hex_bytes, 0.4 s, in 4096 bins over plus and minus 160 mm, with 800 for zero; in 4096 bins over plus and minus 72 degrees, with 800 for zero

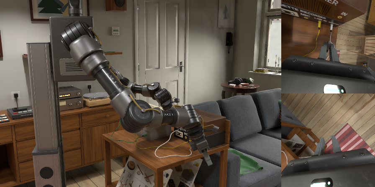R 293 546 1164, 40 92 1, 3 0 -100, 24. L 222 509 1533, 50 86 -2, 45 -28 -85, 11. Base. Camera 645, 0 20 98, 100 1 0

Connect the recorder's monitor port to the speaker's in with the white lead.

800800800800800800C8D9AD7398AE8517F37BBFFF800800800
